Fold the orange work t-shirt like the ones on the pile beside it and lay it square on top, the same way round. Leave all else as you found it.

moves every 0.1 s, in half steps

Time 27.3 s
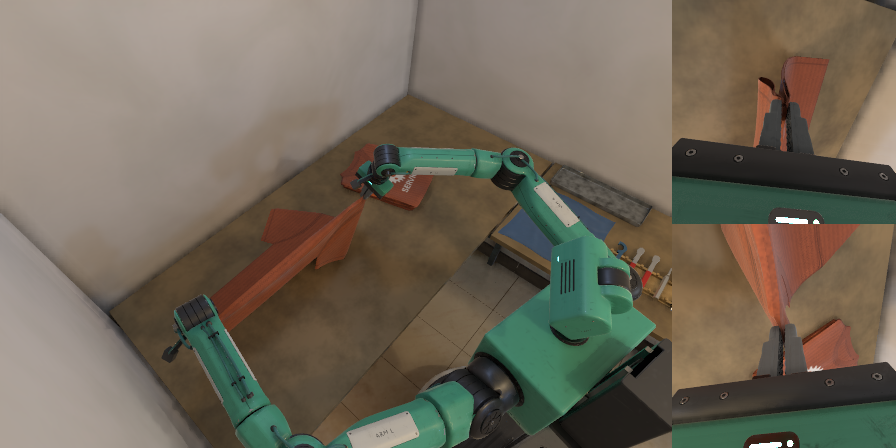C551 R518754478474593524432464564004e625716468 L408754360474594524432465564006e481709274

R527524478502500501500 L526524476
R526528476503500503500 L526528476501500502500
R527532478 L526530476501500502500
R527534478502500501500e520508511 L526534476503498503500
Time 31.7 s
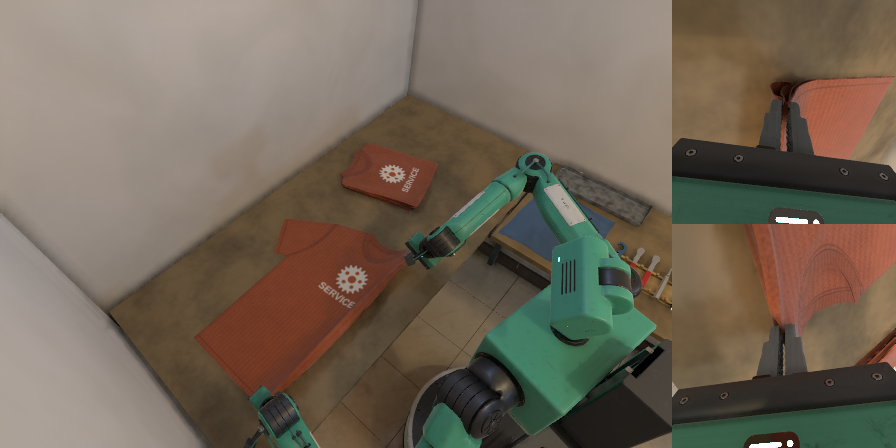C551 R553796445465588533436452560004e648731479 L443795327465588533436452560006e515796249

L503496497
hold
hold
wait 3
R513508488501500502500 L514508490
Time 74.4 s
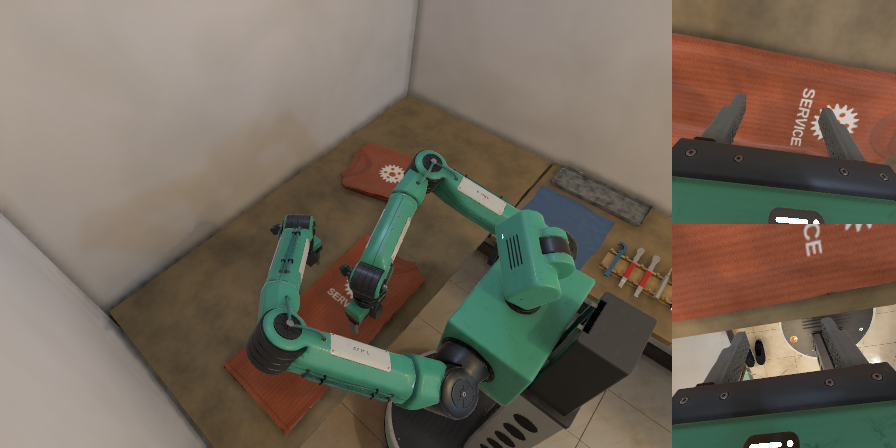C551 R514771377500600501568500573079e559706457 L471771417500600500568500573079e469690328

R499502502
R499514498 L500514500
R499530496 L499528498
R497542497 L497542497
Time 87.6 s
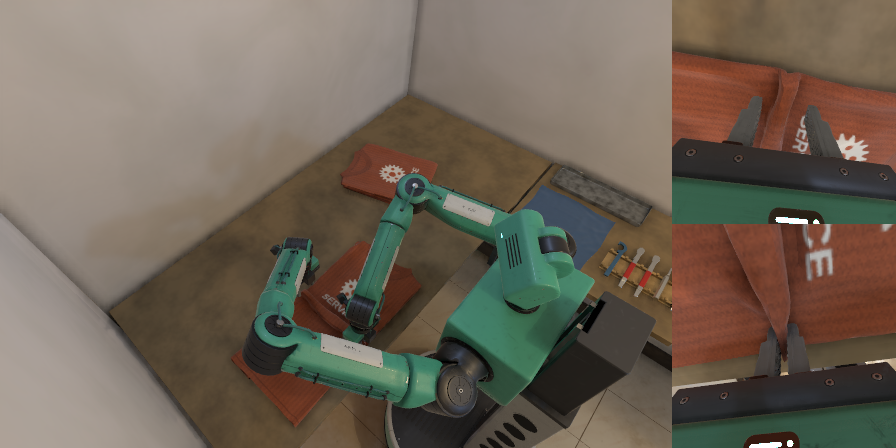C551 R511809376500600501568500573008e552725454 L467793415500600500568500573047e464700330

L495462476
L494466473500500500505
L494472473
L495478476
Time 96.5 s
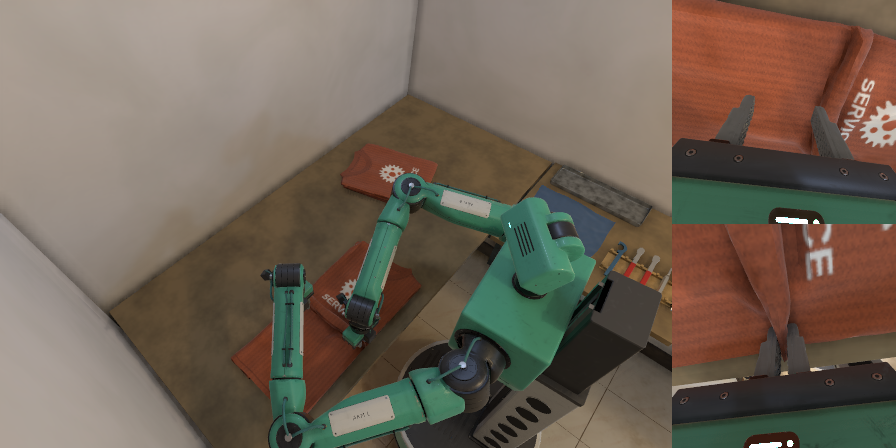C551 R511809376500600500568499573008e550726456 L465787391500600500568500573062e471753301

L511504568
L512506563501500502497
L511508559
L510510555
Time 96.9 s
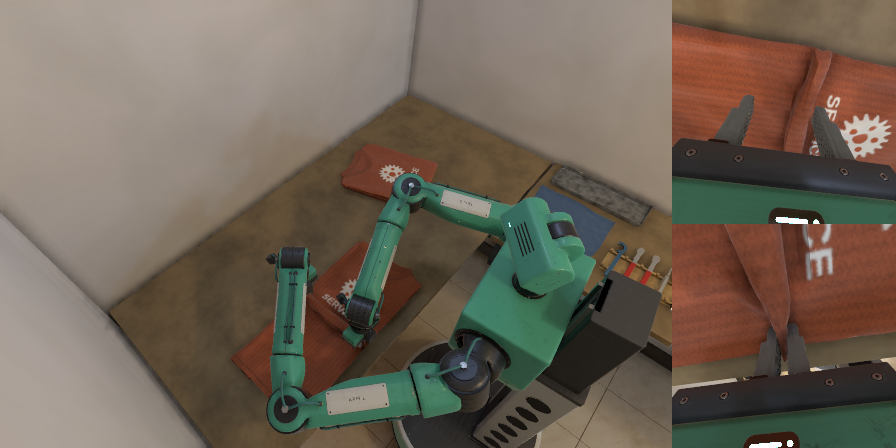C551 R511809376500600500568499573008e550726456 L466789405500600499568500573063e469755315

L508518548
L506528542
L504532536
L505530530
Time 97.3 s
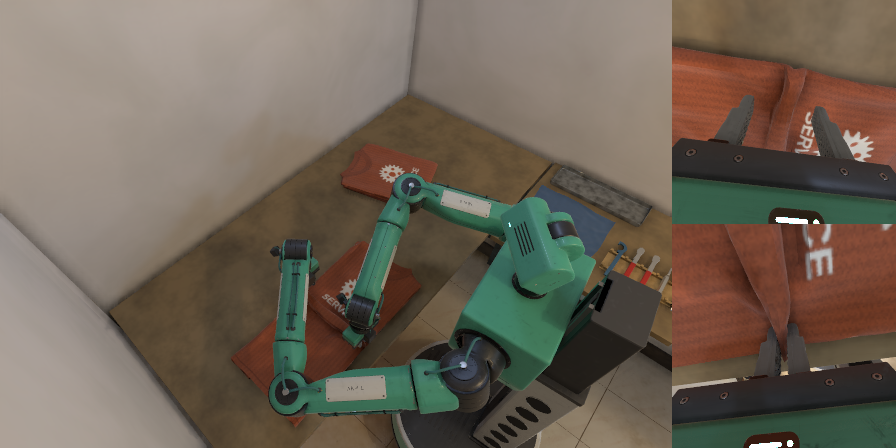C551 R511809376500600500568499573008e550726456 L467794414500600499568500573063e469757324

L503516518
hold
L502498499
hold
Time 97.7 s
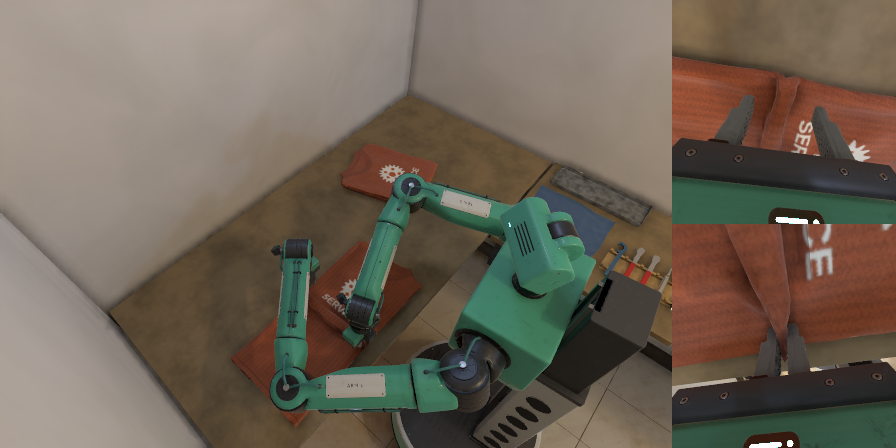C551 R511808376500600500568499573008e550726456 L467797417500600500568500573063e470759326

hold
hold
L502504499500500500493
L502510499500500500481
L502516499
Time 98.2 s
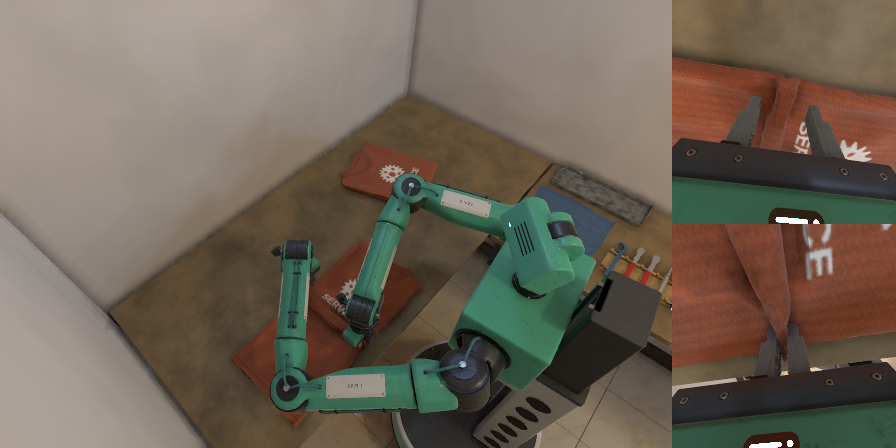C551 R511809376500600500568499573008e550726456 L467798417500600500568500573044e470759325

L502518499500500500497
L502520499
L502522499
L502522499
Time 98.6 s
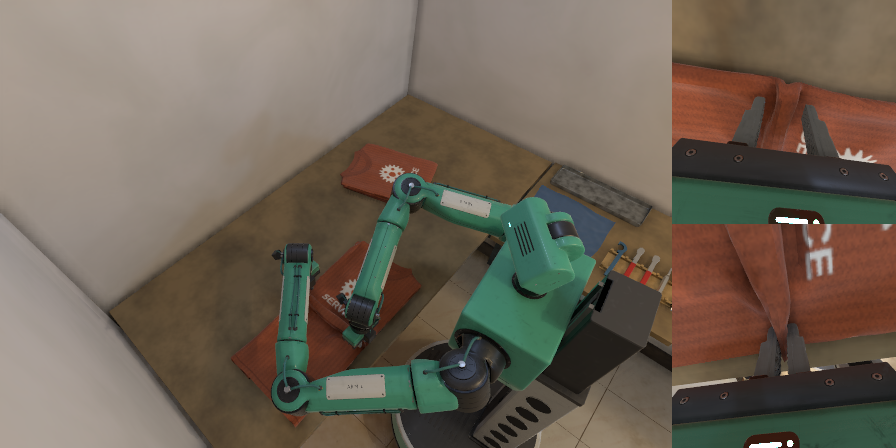C551 R511809376500600500568499573008e550726456 L467803416500600500568500573041e470761325

L504522501
L504520501
L502518501500500500497
L502516499
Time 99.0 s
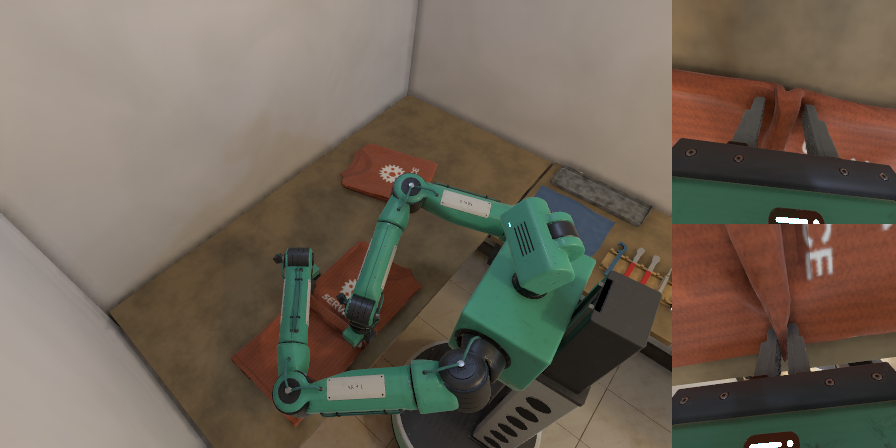C551 R511809376500600500568499573008e550726456 L467808417500600500568500573040e471764325

L502514499
hold
hold
L502498501500500500490
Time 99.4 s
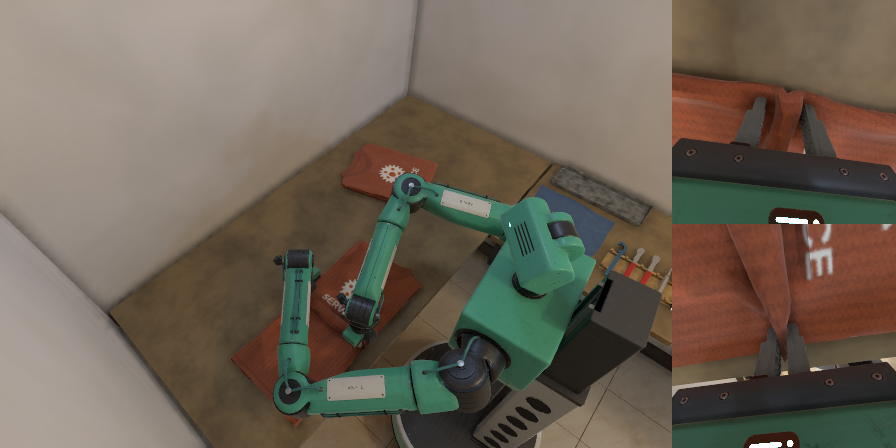C551 R511808376500600500568499573008e550726456 L467810416500600500568500573038e471764324

hold
hold
hold
L502500499501500502490
hold
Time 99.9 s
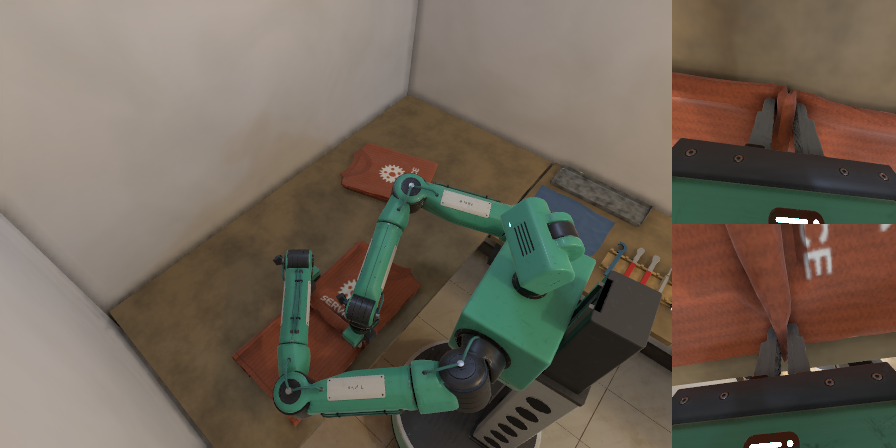C551 R511809376500600500568499573008e550726456 L467810417500600500568500573019e471764324

L502500499500500500500
L502500499500500500490
hold
L502500499500500500494
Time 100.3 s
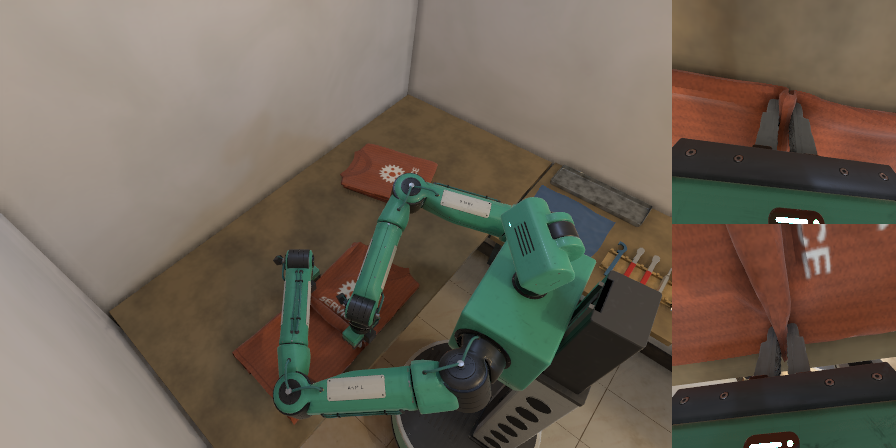C551 R511809376500600500568499573008e550726456 L467810416500600500568500573011e471764324

L502500501500500500494
hold
hold
hold
R505488503 L504490501
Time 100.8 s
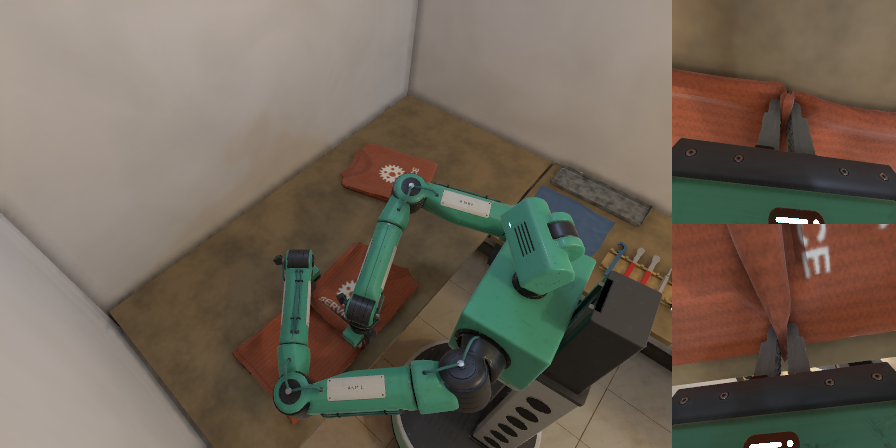C551 R511808376500600500568499573008e550726456 L467810417500600500568500573008e471764324

R507476504 L507478504
R510470505 L510470505
R510470507 L510468507
R514470511 L511466509
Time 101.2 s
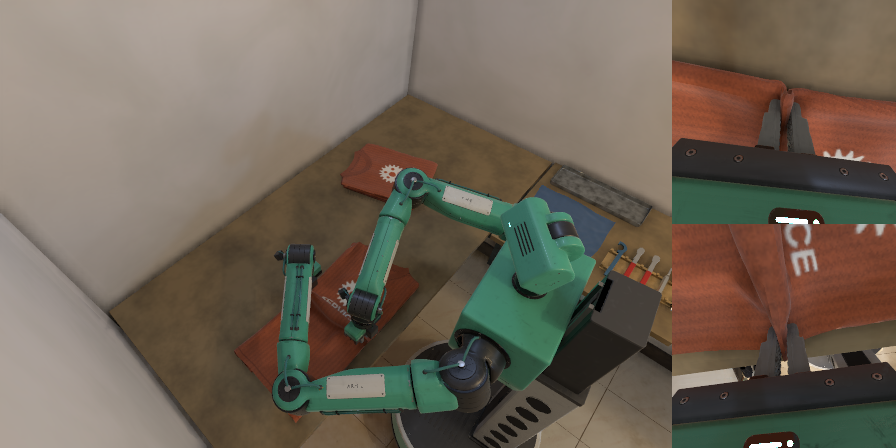C551 R513802377500600500568500573008e551723458 L469804418500600500568500573008e470763326

R516470512 L512466513e496482516
R517468516 L517466514
R520470519 L520468517
R523470522 L521468521
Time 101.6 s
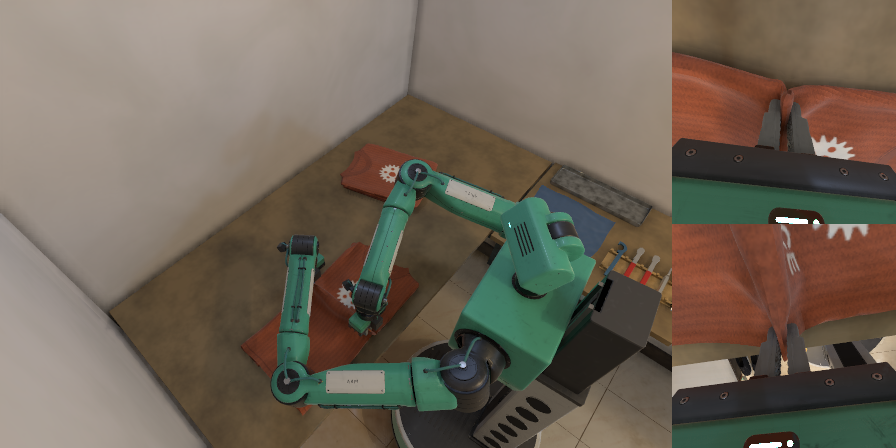C551 R516796381500600500568500573008e553719462 L472797421500600500568500573008e470759329

R528470525 L524468526
R529468527 L529468527
R529468529 L531468528e499474534
R532468530 L532466532e499458538
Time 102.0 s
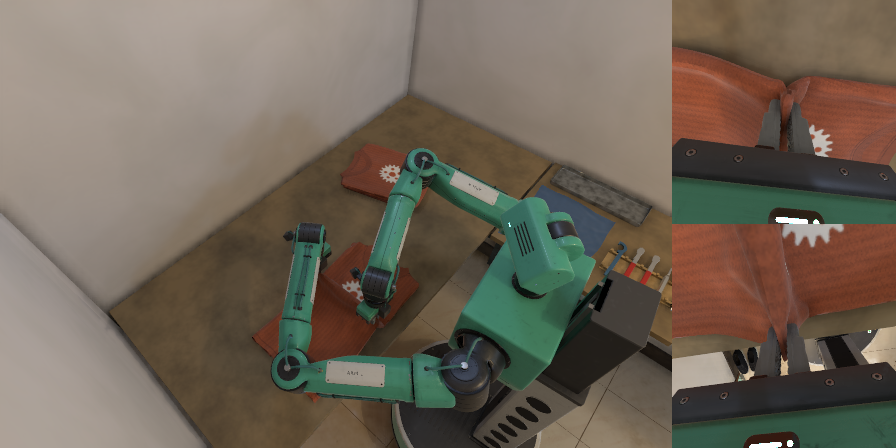C551 R522790387500600500568500573008e558714469 L477790427500600500568500573008e470755336

R534468530 L533466534e501462539
R534468530 L532466532e502466537
R532468532 L532466530e502458537
R532466532 L532464532e505464540
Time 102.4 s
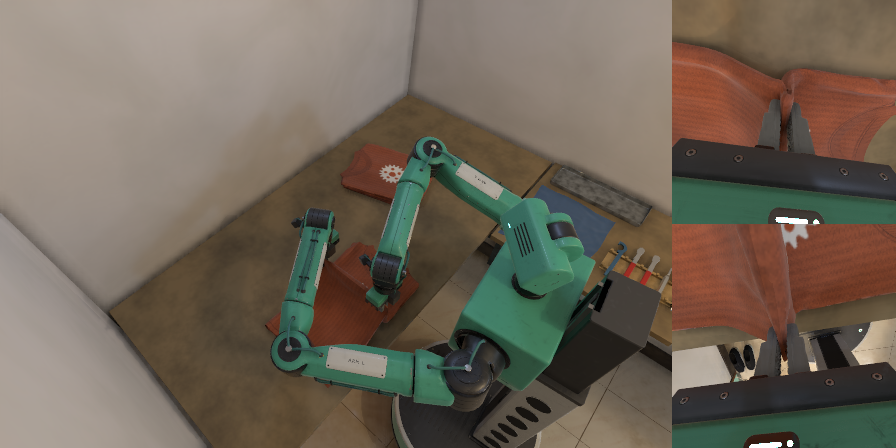C551 R529783394500600500568500573008e564710476 L484784435500600500568500573008e470746343

R534462532 L535464534
R534464532 L535464534
R534466532 L535466534e509466539
R532466532 L535464534
